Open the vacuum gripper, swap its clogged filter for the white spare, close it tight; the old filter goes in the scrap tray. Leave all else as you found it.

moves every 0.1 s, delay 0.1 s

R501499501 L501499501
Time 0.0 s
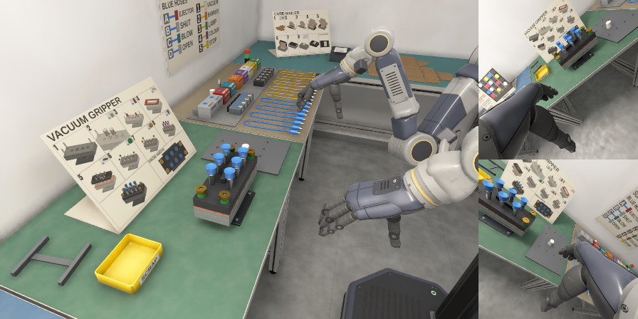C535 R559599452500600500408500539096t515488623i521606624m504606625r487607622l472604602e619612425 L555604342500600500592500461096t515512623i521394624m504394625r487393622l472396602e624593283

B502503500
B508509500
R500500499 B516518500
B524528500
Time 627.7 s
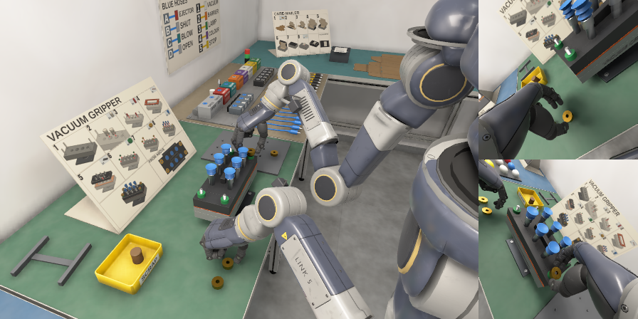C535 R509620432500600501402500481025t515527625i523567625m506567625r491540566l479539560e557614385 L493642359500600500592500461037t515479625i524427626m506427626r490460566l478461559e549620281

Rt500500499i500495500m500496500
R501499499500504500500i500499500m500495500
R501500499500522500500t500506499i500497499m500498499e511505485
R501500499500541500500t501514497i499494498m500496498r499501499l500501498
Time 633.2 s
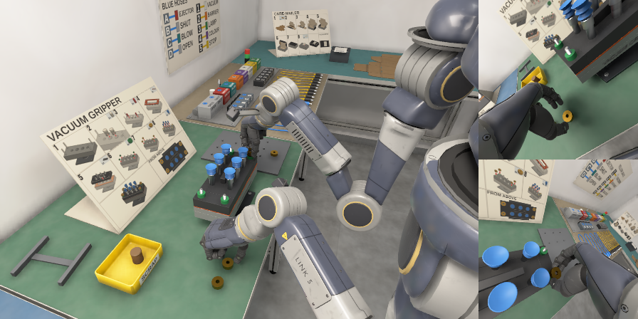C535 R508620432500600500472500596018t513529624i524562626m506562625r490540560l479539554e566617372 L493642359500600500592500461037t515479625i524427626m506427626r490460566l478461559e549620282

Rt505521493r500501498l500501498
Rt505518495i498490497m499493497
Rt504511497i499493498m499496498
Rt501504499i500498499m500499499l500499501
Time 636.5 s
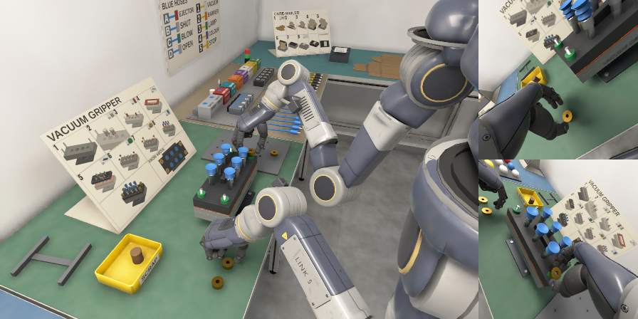C535 R509620432500600500402500481024t515527625i524565625m507565625r490540566l478539559e557613385 L494642359500600500592500461037t515479625i524427626m506427626r490460566l478461559e549620281

Rt500503499i499500500m499500500
Rt501512498i499497499m499497499r500500499l500500499
Rt502519495i499494498m499494497r500500497l501500497
Rt502522493i499491497m500491496
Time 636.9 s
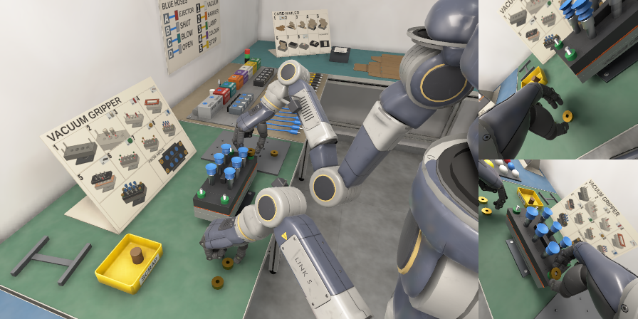C535 R508620431500600500402500481021t515527625i524563626m506563625r490540565l478539559e557613385 L493642359500600500592500461037t515479625i524427626m506427626r490460566l478461559e549620281

R500500499500512500500r500500497l501501497
R500500499500532500500t502521493i498489496m500490496r500500497
R500499498500546500500i498490497l500500498
R500499499500551500500t504521494m499491497r500500497l500500498
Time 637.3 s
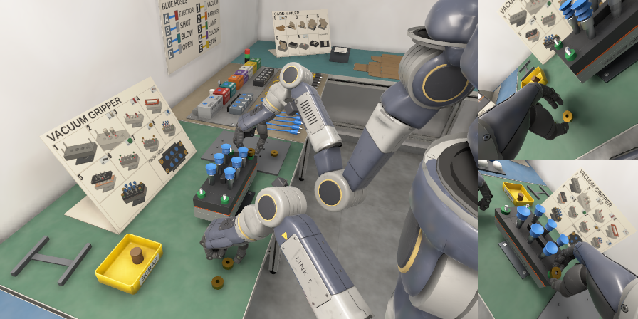C535 R509620432500600500400500504018t514529624i524562625m507562625r490540561l479540555e561615381 L494642359500600500592500461037t515479625i524427626m506427626r490460566l478461559e549620281

R500500499501552500500l500500498e522505483
R500500499501552500500
R500500499501551500500t504521493r500501498l500501498
R500500499500551500500
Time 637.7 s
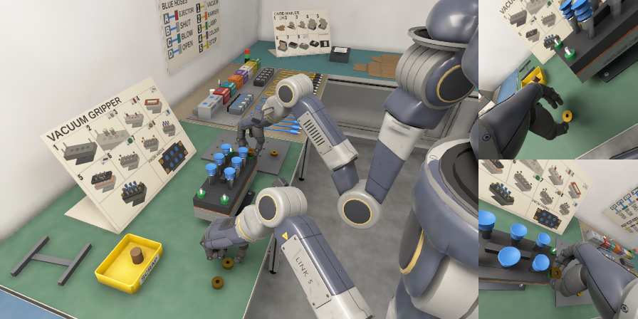C535 R508620432500600500432501573018t514529624i524562625m506562625r491540559l479540553e570618374 L494642359500600500592500461037t515479625i524427626m506427626r490460566l478461559e549620282

R500500499500540500500
R500500499501519500500m500491496r499501499l500501499
hold
hold
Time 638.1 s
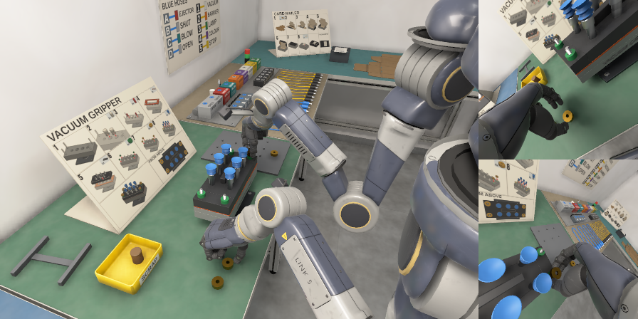C535 R508620432500600500480500598018t513529624i524562625m506562625r490541557l479541551e565616371 L493642358500600500592500461037t515479625i524427626m506427626r490460566l478461559e549620282

Rt503516495i499492497m500493497r500501500
Rt501505499i499497499m500498499
Rt500499500i500501500m500501500r500499500
R500499499t500498500i500502500m500502500r500499500
Rt500497500i500503500m500503500
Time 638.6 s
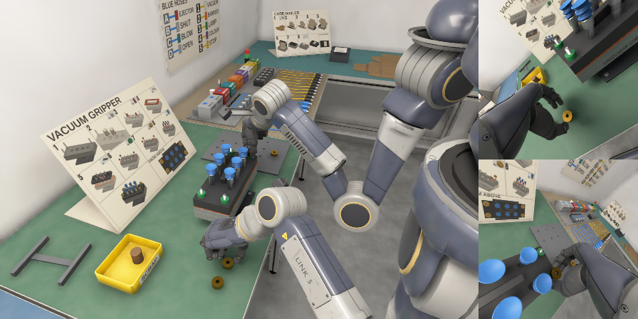C535 R508620432500600500480500598020t513528624i524563625m506563625r490542556l478542551e565616371 L494642359500600500592500461037t515479625i524427626m506427626r490460566l478461559e549620282

Rt500496500i500504500m500504500
Rt501494500i500507500m500508500r500499502l500500503
R501500500500501500500t501496500m500506500r500499506l500499503
Rt501498500l501498506
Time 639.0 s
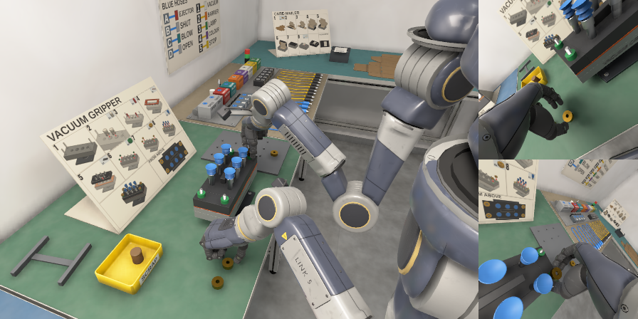C535 R508620432500600500480500598030t513523624i524568625m506569625r490541557l478542552e565616371 L493642359500600500592500461037t515479625i524427626m506427626r490460566l478461559e549620281

Rt501500500l500499503
R501499499500496500500r500500502l500500503
R501500499500478500500r500500502l500500502
R501500500500459500500r500500502
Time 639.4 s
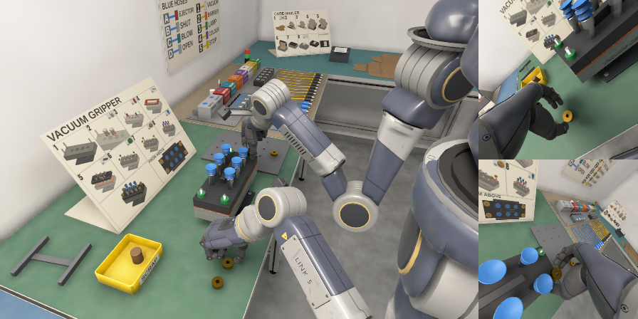C535 R508620432500600500479500598036t514521624i524572625m506572625r490540563l478540557e565616371 L493642359500600500592500461037t515479625i524427626m506427626r490460566l478461559e549620281

R502499500500451500500r500500502
R502499499500449500500r500500502l500499501
R501499500500448501500
R500498500500448501500
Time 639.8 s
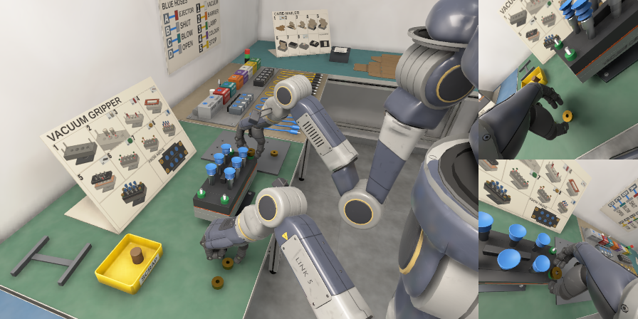C535 R508620431501600500421501562036t515521624i524572625m506572625r490540565l478540559e570618375 L494642359500600500592500461037t515479625i524427626m506427626r490460566l478461559e549620281

R500499500500449501500e466489518
R500499500500453501500
R501498500500470501500
hold
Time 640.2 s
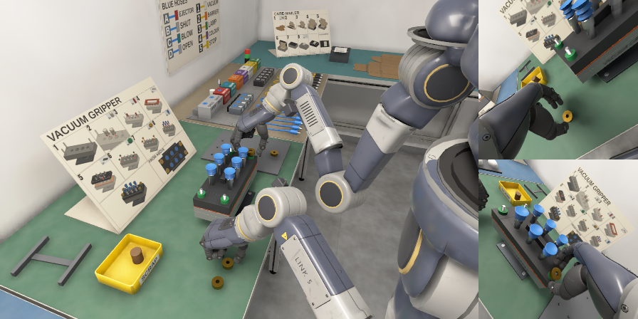C535 R508620431500600501401500490036t515521624i524572625m506572625r490540566l478539559e558614383 L493642359500600500592500461037t515479625i524427626m506427626r490460566l478461559e549620281

hold
hold
Rt500505500i500496500m500496500
Ri500495500m500495500
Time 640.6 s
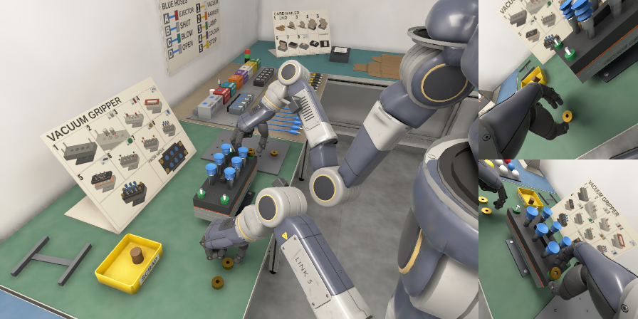C535 R508620432500600500402500481036t515521624i524572625m506572625r490540566l478539559e557613384 L494642359500600500592500461037t515479625i524427626m506427626r490460566l478461559e549620281

Rt500505500i500495500m500495500
Rt500505500i500495500m500495500
Rt501500500i500495500m500495500
Rt500499500i500495500m500495500
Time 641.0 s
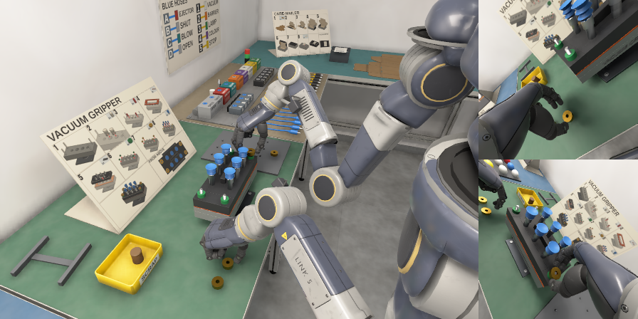C535 R508620432500600500402500481024t515527625i524566625m506566625r490540566l478539559e557613384 L494642359500600500592500461037t515479625i524427626m506427626r490460566l478461559e549620281

Ri500497500m500495500
Rt500503500i499499500m500499500
Rt501511498i499496499m500497498r500501499
Rt502518495i499492497m500494496r500500497l501500497
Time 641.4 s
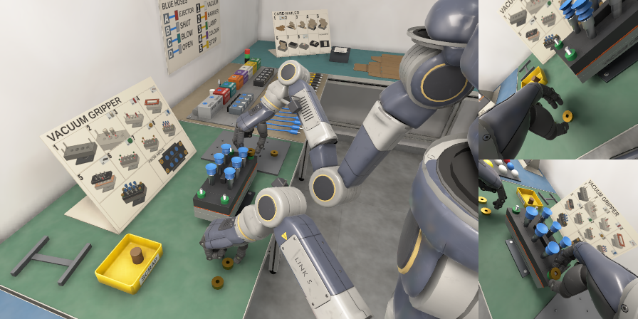C535 R508620432500600500402500481022t515525625i524563626m506562626r490540566l478539559e557613384 L493642359500600500592500461037t515479625i524427626m506427626r490460566l478461559e549620281

R501500499500503500500t502521493i498490496m500491495
R500500498500521500500m500491496r500500497
R500500498500541499500t502514496i499492498m500493498r500500497l501501498
R501499498500550500500t503515496i499492498r500500497l501501498
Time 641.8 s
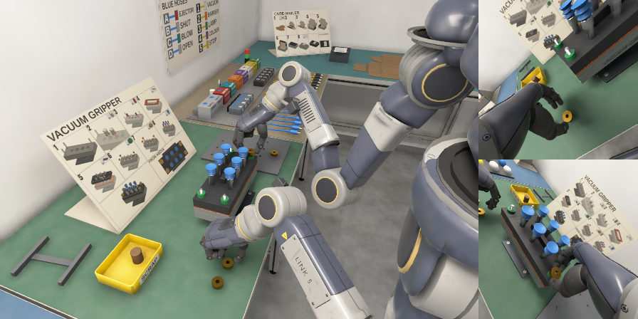C535 R508620432500600500400500495018t514528624i523562625m506561624r490540563l479539556e559614382 L493642359500600500592500461037t515479625i524427626m506427626r490460566l478461559e549620281

R501499498500551500500t504517495i499491497m499492497r500500497l500501498
R500500498500551500500t504519495i498490497m499490496r500500497l500500498
R500500498501551500500t504520494i498489497l500500498
R500500498501551500500r500501498l500501498e489497487
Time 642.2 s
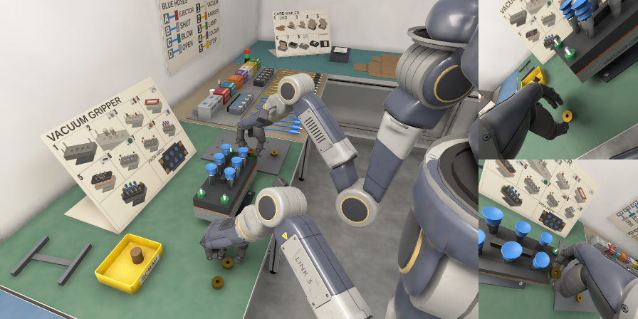C535 R508620432501600499425501566018t513528624i524562625m506561625r490540559l479540554e570618375 L494642359500600500592500461037t515479625i524427626m506427626r490460566l478461559e549620281

R500500498500548500500
R499500498500530500500
Rt504520494i498489496r499501499l500501499
R500500498500502499500
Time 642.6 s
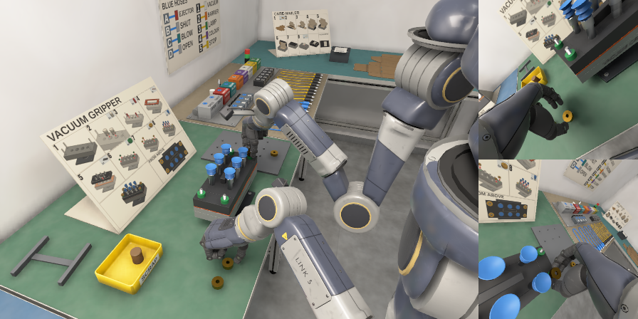C535 R508620432500600500480500598018t513529624i524561626m506561625r490541557l479541552e565616370 L493642359500600500592500461037t515479625i524427626m506427626r490460566l478461559e549620282

hold
Rt505520494r500502499
Rt504515496i498492497m500493497r500501499
Rt501505499i499497499m500498499r500499500
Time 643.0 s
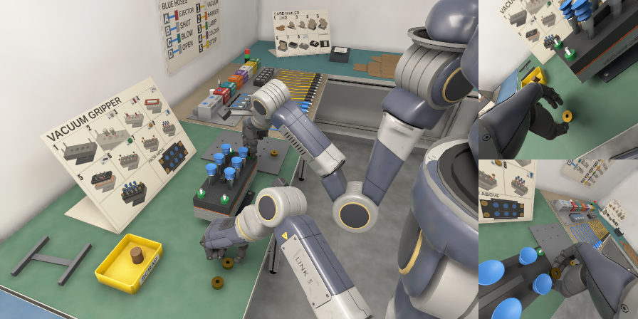C535 R508620432501600500482500598018t514529624i524562625m506561625r490542556l478542551e564616370 L494642359500600500592500461037t515479625i524427626m506427626r490460566l478461559e549620282

Rt500499500i500501500m500501500
Rt500498500i500502500m500502500
Rt500497500i500503500m500503500
Rt500496500i500504500m500504500
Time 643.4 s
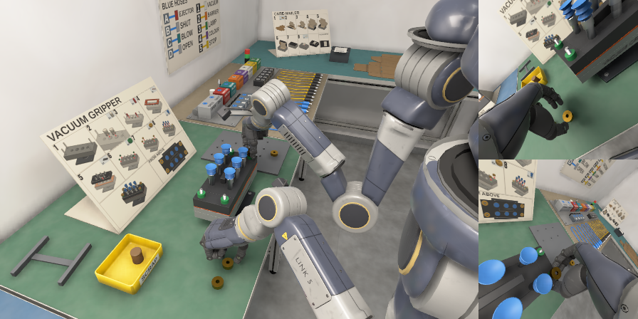C535 R508620432501600500481500598023t513526624i524564626m506564625r490541556l478542551e564616370 L494642359500600500592500461037t515479625i524427626m506427626r490460566l478461559e549620282

Rt501494500i500508500m500508500r500499502l500498504
R501499500t501496500i500506500r500499506l500499503
R501499500t501498500r500499505l501498505
Rt501500500m500501500l500500503
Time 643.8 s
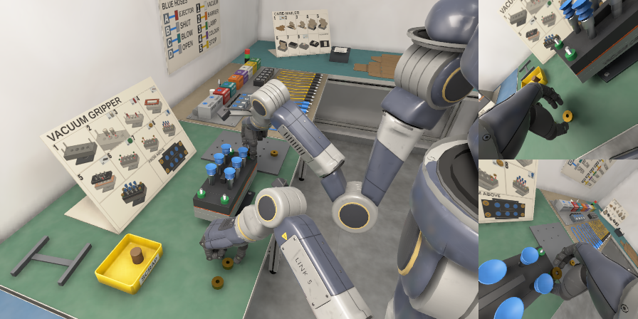C535 R508620432501600500481500598036t514521624i524572626m506572625r490540560l478541554e564616370 L493642358500600500592500461037t515479625i524427626m506427626r490460566l478461559e549620282

R501499500500496501500r500500502l500500503
R501500500500478500500r500500502l500500502
R502500499500459500500r500500502
R502499499500451500500r500500502l500500501
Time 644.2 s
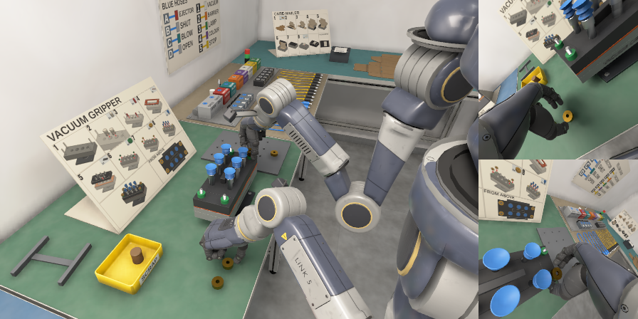C535 R508620431501600500459501591036t515521624i524572626m506572625r490540563l478540558e567617371 L493642358500600500592500461037t515479625i524427626m506427626r490460566l478461559e549620282

R501499500500449501500r500500502l500500501
R500499500500449501500
R500499499500449501500r500501501l501499501
R500499499500448500500
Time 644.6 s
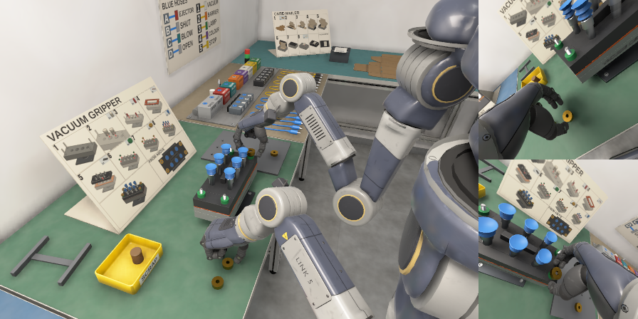C535 R508620431501600500407501536036t515521624i524572626m506572625r490540566l478540559e568618376 L494642359500600500592500461037t515479625i524427626m506427626r490460566l478461559e549620282

R501498500500452500500e466487522
R501498500500471501500
R501499499500490501500
hold
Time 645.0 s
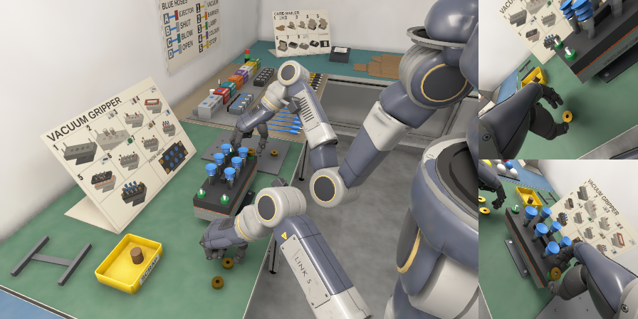C535 R508620431500600501402500481036t515521624i524572626m506572625r490540566l479539560e557613384 L493642359500600500592500461037t515479625i524427626m506427626r490460566l478461559e549620281

hold
Rt500504500i500495500m500496500
Rt500505500m500495500
Ri500494500m500495500
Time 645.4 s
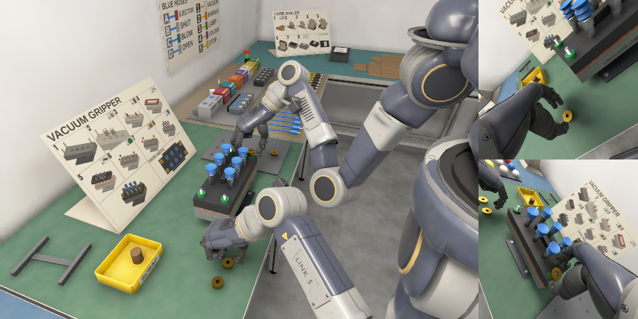C535 R508620431500600501402500481031t515523624i524569626m506570625r490540566l479539560e557613384 L494642359500600500592500461037t515479625i524427626m506427626r490460566l478461559e549620281

Rt500504500i500494500m500495500
Rt500499500i500494500m500495500
Ri500494500m500495500
Rm500495500
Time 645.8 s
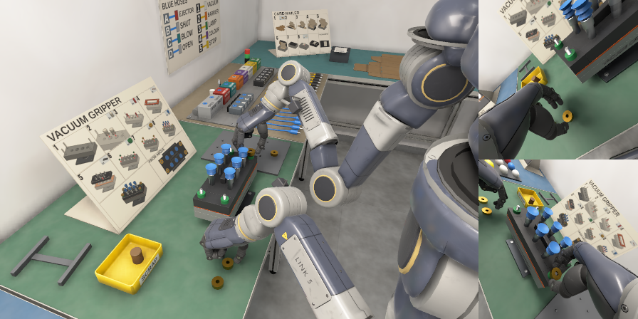C535 R508620431500600501402500481023t515525624i524563626m506564625r490540566l479539560e557613384 L494642359500600500592500461037t515479625i524427626m506427626r490460566l478461559e549620281

Rt500501500i500498499m500499500
Rt501509498i499495498m500497498r500500499l500500499
Rt501516496i498492497m500494497r500500497l500500497
R502499500500504500500t502520494i498489496m500491496
R501499499500522500500r500500497l501500497
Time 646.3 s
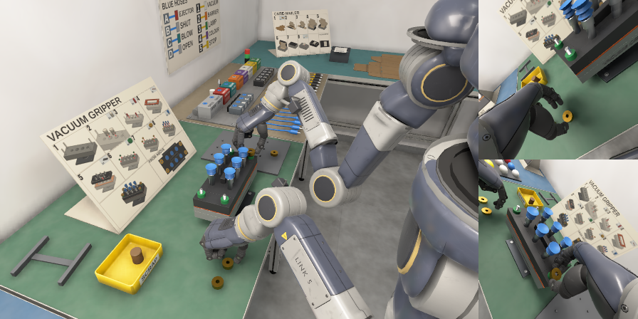C535 R508620431500600501402500481020t515527624i524561625m506562625r490540565l479539558e557613384 L493642359500600500592500461037t515479625i524427626m506427626r490460566l478461559e549620281

R501500499500541499500t501518495i498488496m499491496r500500497
R501500499500549500500i498489497l501501498
R501500500500551500500t503518495i498490497m499490496r500500497l500500498
R502500500500551500500
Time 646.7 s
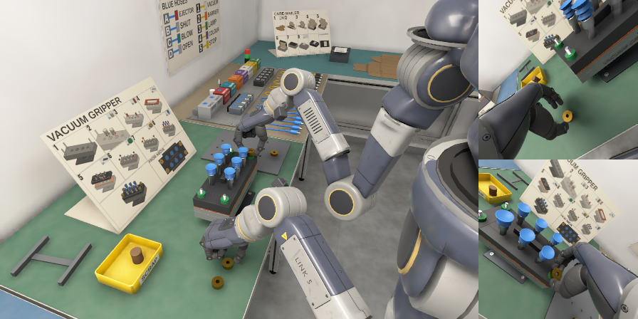C535 R508620431500600500405500532018t513528624i524559625m506562625r490540561l479539555e566617377 L493642358500600500592500461037t515479625i524427626m506427626r490460566l478461559e549620281

R502500499501551500500r500501497l500500498e504500488
R502500499500551499500
R501500498500548499500
R501500498501530499500r500501498l500501499
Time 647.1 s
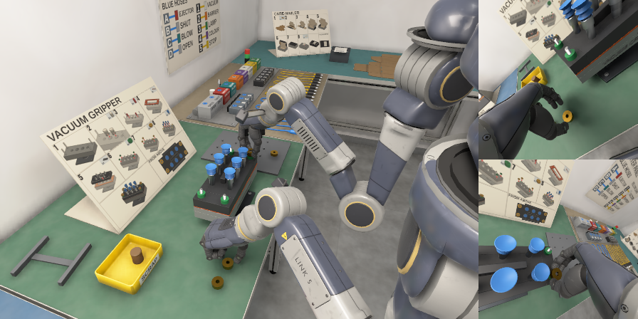C535 R508620432500600500456500590018t514528624i524560626m506562625r490541558l479540553e568617372 L493642359500600500592500461037t515479625i524427626m506427626r490460566l478461559e549620281

R502500498500510500500
R502500498
Rt504517495r499501499l500501499
Rt503513497i498492497m500492497
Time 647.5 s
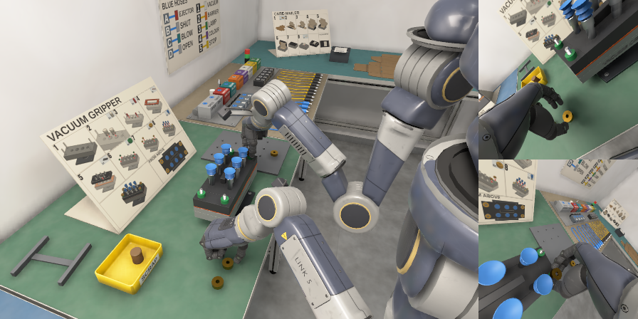C535 R508620432499600501481499598018t514528624i524560626m506562625r490542556l479541552e565616370 L493642359500600500592500461037t515479625i524427626m506427626r490460566l478461559e549620281

R501500498500500499500t501505499i499497499m500497499r500501500
Rt500499500i500501500m500501500r501499500l500499501
Rt500498500i500502500m500502500
Rt500497500i500503500m500503500
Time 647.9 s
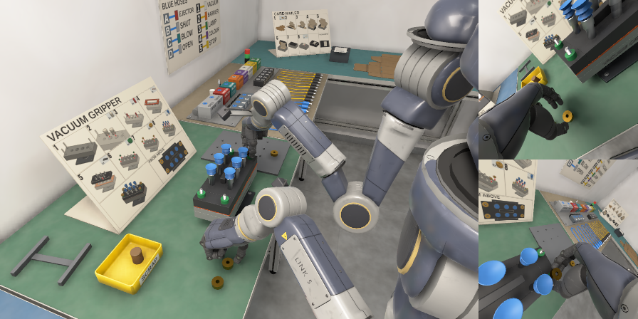C535 R508620432500600501481499598020t514527624i524561626m506563625r490542556l478541551e565616370 L494642359500600500592500461037t515479625i524427626m506427626r490460566l478461559e549620281

Rt500496500i500503500m500504500
Rt500495500i500511499m500508499r500499502l501499502
Rt500497501i499509500m500506500r499499506l501499505
Ri499506500r499499505
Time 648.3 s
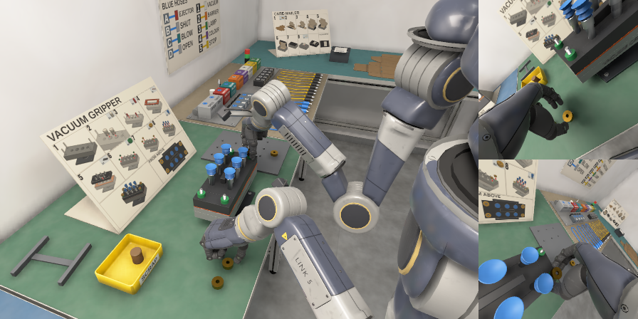C535 R508620431500600501481499598030t514523624i524567626m506569625r491541557l478540552e565616370 L494642358500600500592500461037t515479625i524427626m506427626r490460566l478461559e549620281

Rt501500500i500501500
R501500499500497500500r500500502l500500502
R501500499499478500500r500500502
R501499500499459500500r500500502l500500502
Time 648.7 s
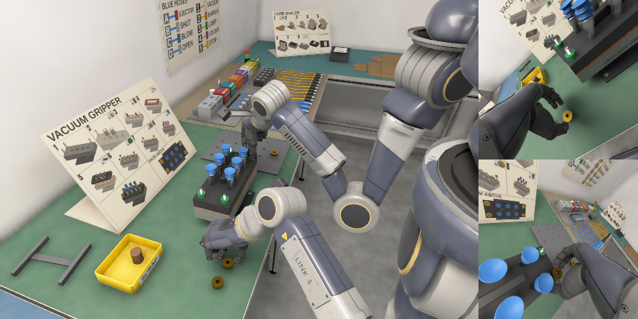C535 R508620431500600500479500598036t515522624i524572625m506572625r490540562l479539557e565616370 L493642359500600500592500461037t515479625i524427626m506427626r490460566l478461559e549620281

R502499500500451500500r500500502
R502499500500449500500r500500502l500500502
R501499500500448501500r500500502
R500498499500448501500
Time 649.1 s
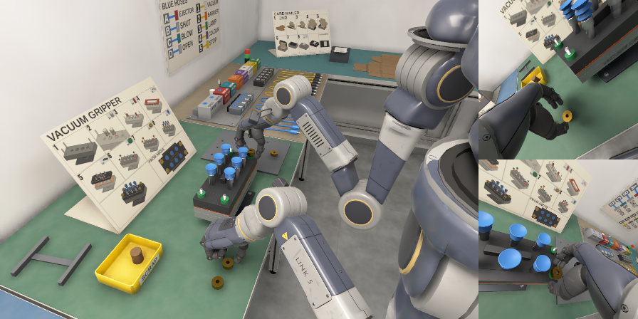C535 R508620431502600500422502562036t515522624i524572625m506572625r490540565l478539559e570618375 L494642359500600500592500461037t515479625i524427626m506427626r490460566l478461559e549620281

R500499499500449501500e467490518
R501499500500452501500
R502498500500470501500
R501498500500490501500
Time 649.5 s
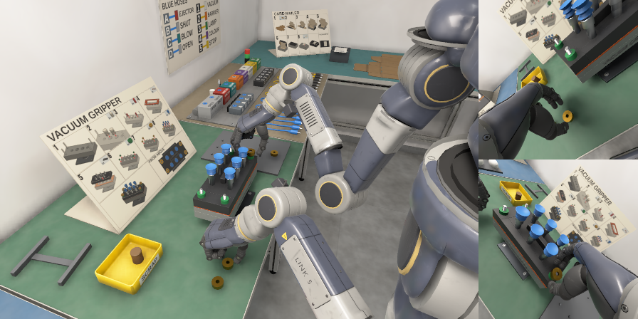C535 R508620431501600500401501490036t515522624i524572625m506572625r490540566l478539560e558614382 L493642359500600500592500461037t515479625i524427626m506427626r490460566l478461559e549620282

R501499499
hold
hold
hold
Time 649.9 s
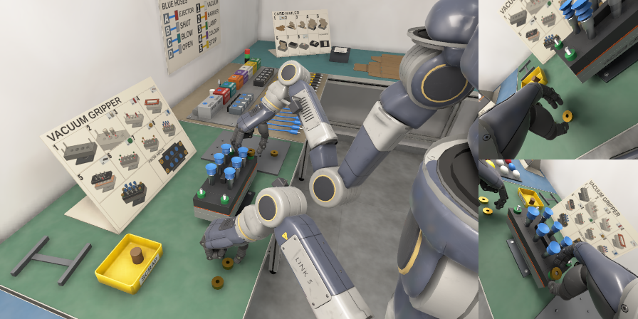C535 R509620431500600500402500481036t515522624i524572625m506572625r490540566l478539560e556613384 L494642359500600500592500461037t515479625i524427626m506427626r490460566l478461559e549620281

Rt500504500i500495500m500495500
hold
Rt500504500i500495500m500495500
Rt500504500i500495500m500495500
Ri500495500m500495500
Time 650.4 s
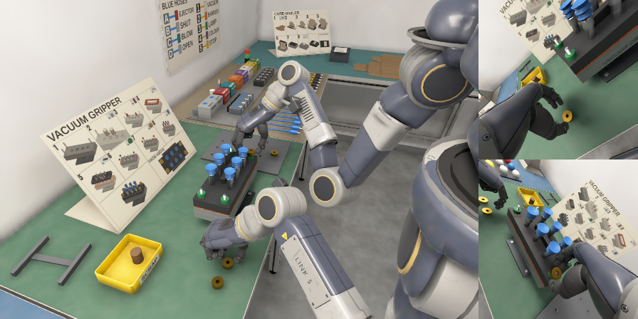C535 R509620431500600500402500481027t515525624i524567625m506567625r490540566l478539560e556613384 L494642359500600500592500461037t515479625i524427626m506427626r490460566l478461559e549620282

Rt500504500i500495500m500495500
Rt500499500i500495500m500499500
Rt499500500i499499500m500498499
Rt500508498i499497499m500495498r500500499l501500499
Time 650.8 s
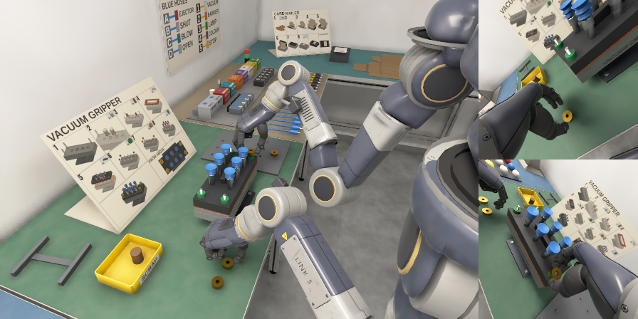C535 R508620431500600500402500481022t515526624i524562626m506563626r490540566l478539560e556613384 L493642359500600500592500461037t515479625i524427626m506427626r490460566l478461559e549620282

Rt501517496i498494498m500492497r500500497l501500497
Rt502521494i499491497m500490496
Rr500500497l501500497
R500499499500512500500t501520494i498490497m499489496r500500497l501500497
R500500499500533500500i498490497
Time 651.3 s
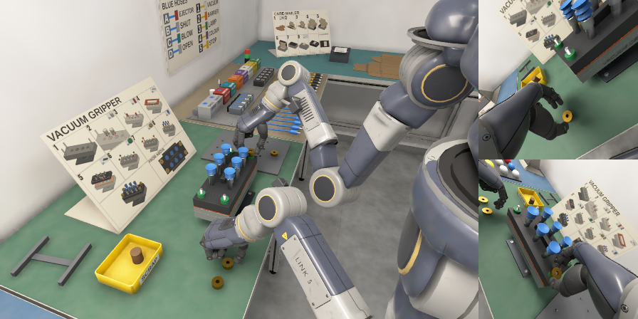C535 R509620431500600500401500483018t516529624i524561625m507563625r490540562l479539556e557613384 L494642359500600500592500461037t515479625i524427626m506427626r490460566l478461559e549620281

R501500499500546500500r500500497l500500498
R501500499500550500500
R501500500500551500500r500501497l500500498
R501500500500551500500
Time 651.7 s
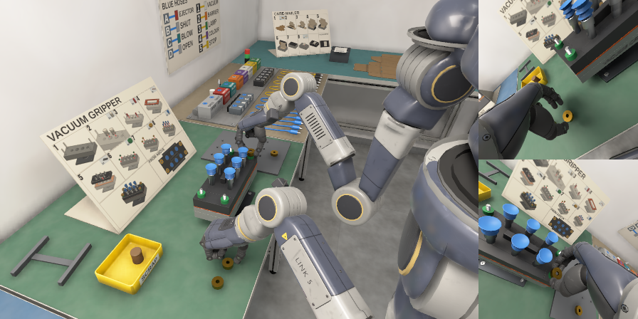C535 R508620431500600500413500550018t514529624i524561625m506563626r490540559l479539554e568617376 L494642358500600500592500461037t515479625i524427626m506427626r490460566l478461559e549620282

R501500499501552499500e496498487
R501500499500552499500t503520494r500501499l500501499
R502500499500539500500
R502500499501518500500
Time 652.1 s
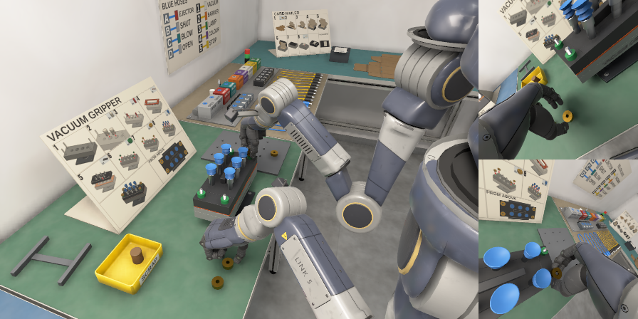C535 R508620432500600500472500596018t515530624i524561625m506563626r490541557l479540552e567617371 L493642359500600500592500461037t515479625i524427626m506427626r490460566l478461559e549620282

R502500499500505499500m500488495r499501499l500501499
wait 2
Rt501510497i499495498m500494497
Rt499500500i499500500m499500500
Rt500499500i500501500m500501500r501500500l500499500
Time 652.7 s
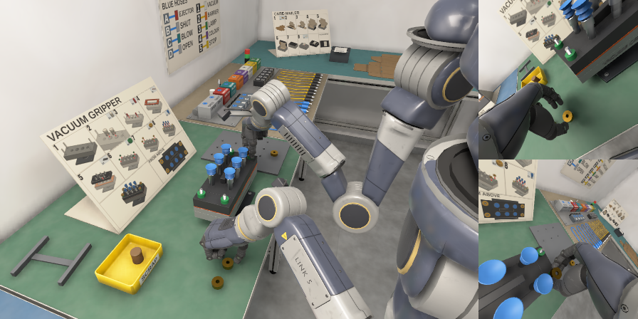C535 R508620432501600501481500598021t515528625i524563626m506565626r490542556l478541551e565616370 L493642359500600500592500461037t515479625i524427626m506427626r490460566l478461559e549620281

Rt500497500i500502500m500502500
R501500499t500497500i500503500m500503500
Rt500493500i500509500m500508500r500499502l501500502
Rt500495500i500510499m500507499r500497503l501499503
Ri500506499m500504499r499499506l501499506
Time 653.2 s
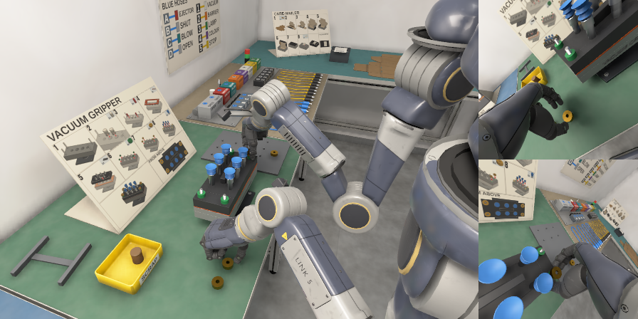C535 R508620431501600500481500598032t515523625i524569626m506570626r491541558l478540552e565616370 L494642359500600500592500461037t515479625i524427626m506427626r490460566l478461559e549620281

Ri500501500
Rr500500503
R501500499500488501500r500500502l500500502
R501500500500467500500r500500502l500500502
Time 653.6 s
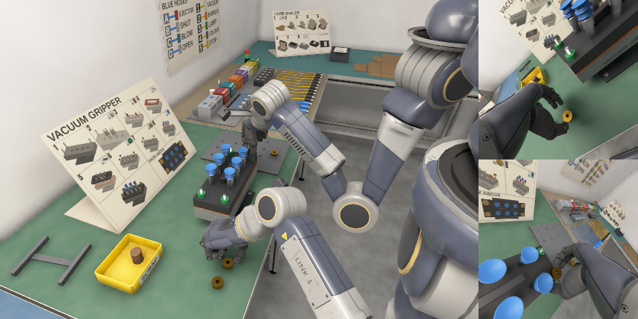C535 R508620431501600500478500598036t515521624i524573625m506572625r490540563l479539558e564616370 L493642359500600500592500461037t515479625i524427626m506427626r490460566l478461559e549620281

R502499500500454500500r500500502
R501498500500450501500r500500502
R501499500500449501500
R501499499500448501500
